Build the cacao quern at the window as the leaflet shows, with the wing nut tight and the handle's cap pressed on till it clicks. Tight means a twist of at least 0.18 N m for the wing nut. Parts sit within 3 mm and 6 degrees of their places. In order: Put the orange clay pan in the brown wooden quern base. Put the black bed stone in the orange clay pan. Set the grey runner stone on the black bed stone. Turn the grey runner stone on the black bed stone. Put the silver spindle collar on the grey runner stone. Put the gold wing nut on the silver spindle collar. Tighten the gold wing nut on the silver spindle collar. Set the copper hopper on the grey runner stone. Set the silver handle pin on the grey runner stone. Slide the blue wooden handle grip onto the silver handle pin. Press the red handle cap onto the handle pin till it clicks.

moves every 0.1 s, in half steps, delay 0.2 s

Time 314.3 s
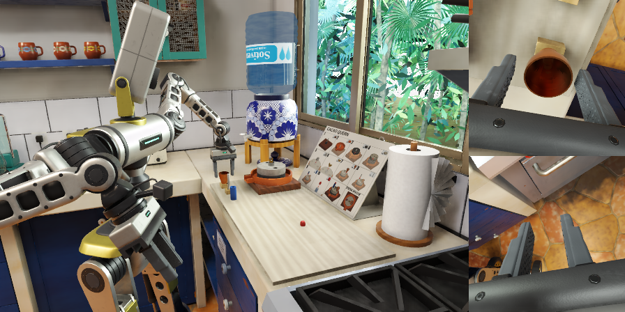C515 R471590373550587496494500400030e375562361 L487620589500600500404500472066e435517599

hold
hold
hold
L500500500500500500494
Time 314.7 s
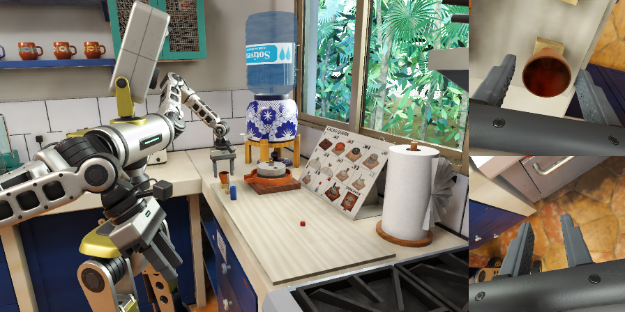C515 R471590373550587496494500400030e375562361 L487621589500600500404500471066e435517599

hold
L500500500500500500494
hold
L500500500500500500494
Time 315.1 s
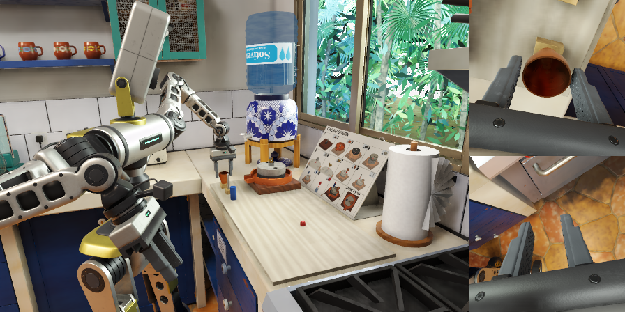C515 R471590373550587496494500400030e375562361 L487621589500600500404500471054e435517599

hold
L500500500500500500494
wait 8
L500496500
L502494499
L502490499
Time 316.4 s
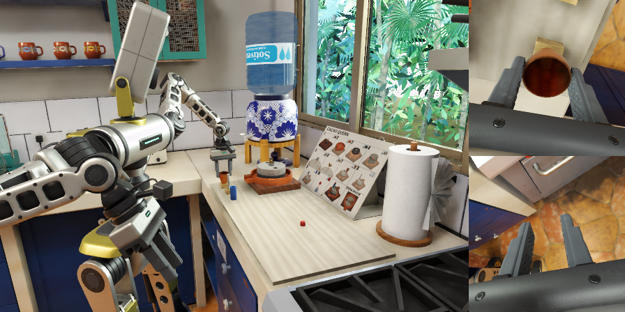C515 R471590373550587496494500400030e375562361 L487621589500600500404500471047e435517599

L500486500
L499484498
L499484498
L500484500
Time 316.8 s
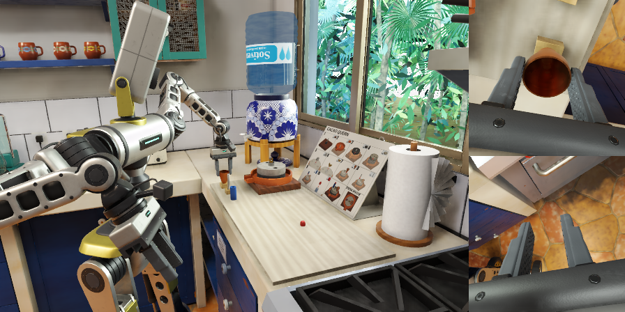C515 R471590373550587496494500400030e375562361 L487618589500600500404500471047e434516598

L500484500
L500484500
L500482500
L500482500
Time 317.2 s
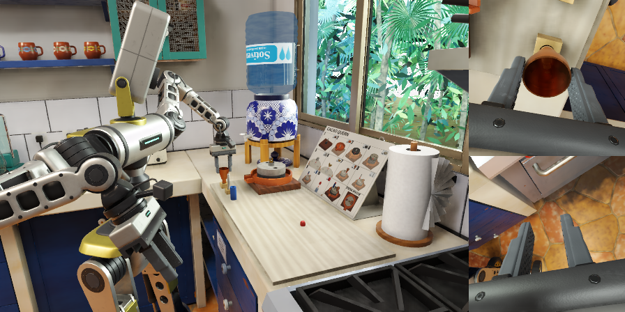C515 R471590373550587496494500400030e375562361 L487615589500600500404500471047e432514597

L500484500
L500490500
L500494500
L500496500
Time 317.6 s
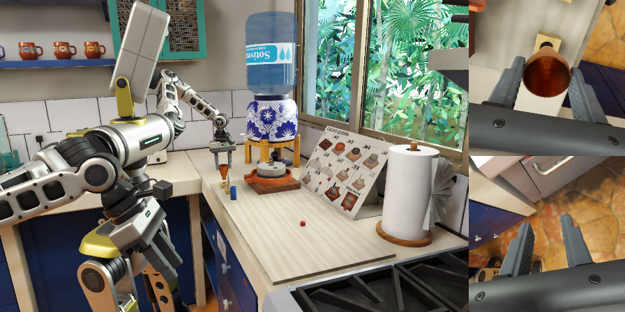C515 R471590373550587496494500400030e375562361 L487611589500600500404500471047e429513596

hold
hold
hold
L506488499
L510476497
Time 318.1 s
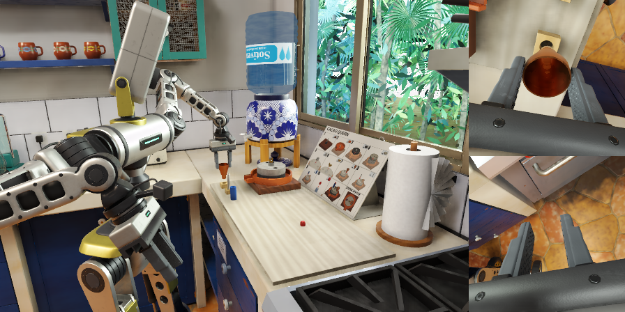C515 R471590373550587496494500400030e375562361 L487610589500600500404500471047e429513596

L515464495
L521454492
L523448493
L525448492
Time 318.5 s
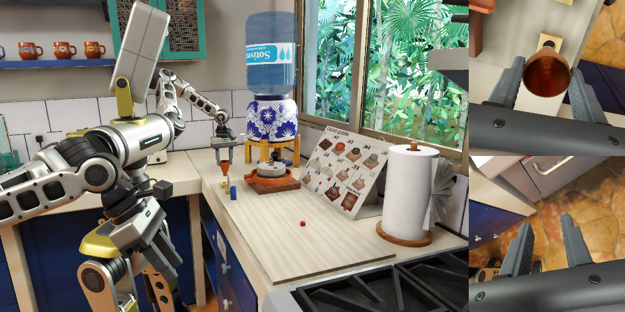C515 R471590373550587496494500400030e375562361 L489605588500600500404500471047e428512595

L530456489
L537466489
L543478488
L548490485
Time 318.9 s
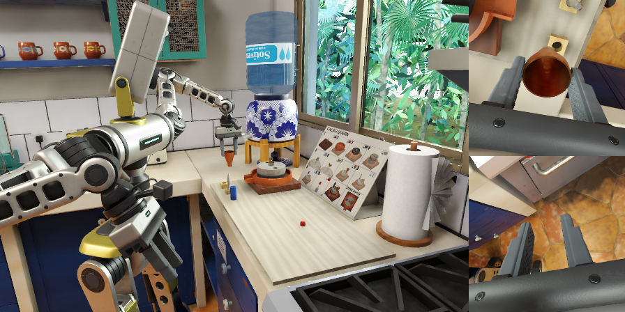C515 R471590373550587496493500400030e375562361 L495594586500600500404500471047e429511595

L555496484
L557498485e554524516
L557498485
L558498487
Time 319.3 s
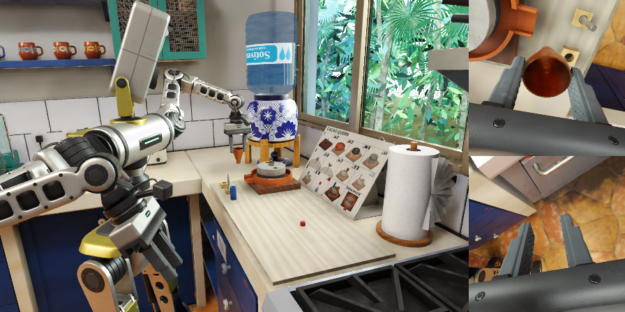C515 R471590373550587496494500400030e375562361 L506591583500600500404500471047e439513597

L557500485
L558502482
L559502484
L560502486500502500500
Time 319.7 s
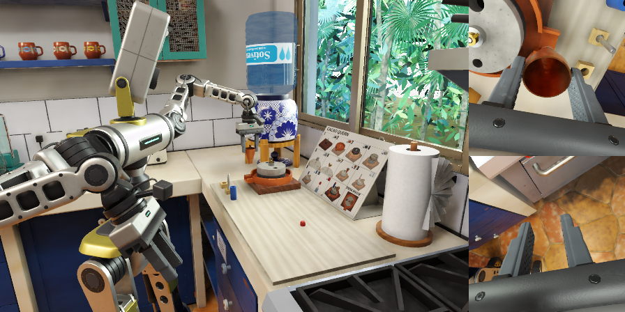C515 R471590373550587496493500400030e375563361 L519591580500600500404500471047e451519600

L559504493
L558508500
L555510507
L552512510
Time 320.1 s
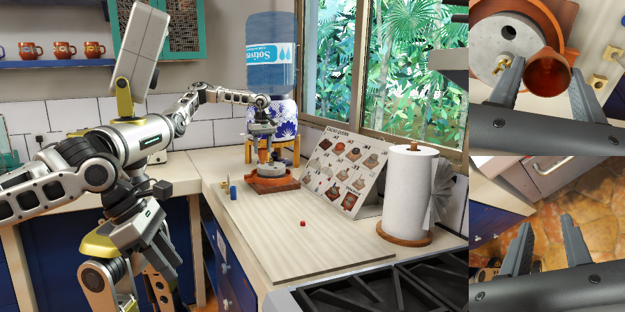C515 R471590373550587496493500400030e375563361 L532591578499600500404499472047e464528601

L542508508
L529506506
L515502504
L504500500
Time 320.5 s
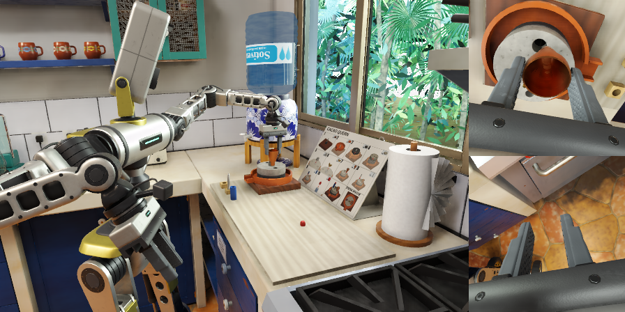C515 R471590373550587496493500400030e375562361 L543594580499600500404499471047e474531598

hold
hold
hold
L500502500
L499504498
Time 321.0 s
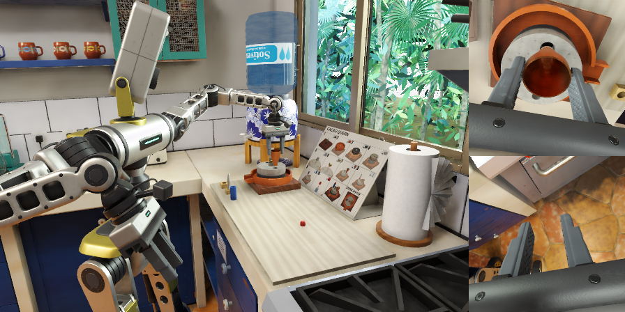C515 R471590373550587496494500400030e375562361 L545594580500600500404500472047e475530597

L497506499
L497508499
L499508498
L499508498
